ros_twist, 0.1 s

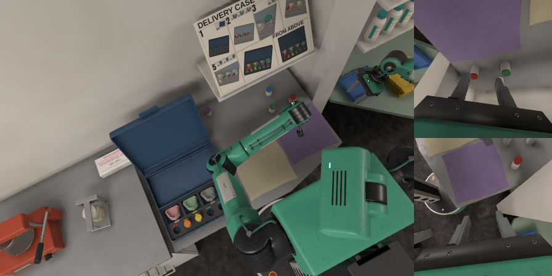R 422 -423 190, 7 42 -91, 98 -18 0, 52. L 518 -193 121, 44 -23 -87, 48 88 1, 50. Base. Camera 56 272 1365, 39 -5 -92, -43 -89 -14

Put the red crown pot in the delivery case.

right_twist: {linear: {x: 0.000, y: 0.000, z: 0.000}, angular: {x: 0.00, y: 0.00, z: 0.00}}
right_gripper: {position: 0.052}
left_twist: {linear: {x: 0.055, y: -0.124, z: -0.028}, angular: {x: -0.10, y: -0.07, z: 0.14}}
left_gripper: {position: 0.050}
cmd_vel: {linear: {x: 0.000, y: 0.000}, angular: {z: 0.00}}
